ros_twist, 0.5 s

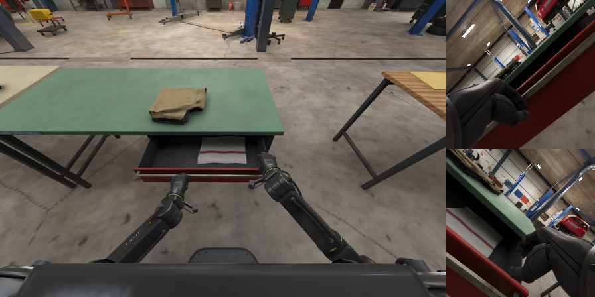R 478 -160 832, 40 0 -91, 91 0 40, 30, tips 13 18 104, 18 60 105, 4 61 105, -11 60 102, -23 62 92. L 428 165 762, 47 0 -88, -88 -1 -47, 2, tips 13 -32 105, 18 -47 105, 3 -46 105, -10 -47 102, -23 -49 92. Base. Head 0 52. Camera 126 0 1384, 62 0 -78, 0 -100 0

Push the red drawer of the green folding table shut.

right_twist: {linear: {x: 0.001, y: 0.000, z: 0.000}, angular: {x: 0.00, y: 0.00, z: 0.00}}
right_gripper: {position: 0.030}
right_thumb: {thumb_x: 0.000, thumb_y: 0.000, thumb_z: 0.000}
right_index: {index_x: 0.000, index_y: 0.000, index_z: 0.000}
right_middle: {middle_x: 0.000, middle_y: 0.000, middle_z: 0.000}
right_ring: {ring_x: 0.000, ring_y: 0.000, ring_z: 0.000}
right_little: {little_x: 0.000, little_y: 0.000, little_z: 0.000}
left_twist: {linear: {x: 0.124, y: 0.000, z: -0.001}, angular: {x: 0.00, y: -0.07, z: -0.01}}
left_gripper: {position: 0.006}
left_thumb: {thumb_x: 0.000, thumb_y: 0.000, thumb_z: 0.000}
left_index: {index_x: 0.000, index_y: 0.000, index_z: 0.000}
left_middle: {middle_x: 0.000, middle_y: -0.002, middle_z: 0.000}
left_ring: {ring_x: 0.000, ring_y: 0.000, ring_z: 0.000}
left_little: {little_x: 0.000, little_y: 0.000, little_z: 0.000}
cmd_vel: {linear: {x: 0.000, y: 0.000}, angular: {z: 0.000}}
head: {pan: 0.00, tilt: 0.00}
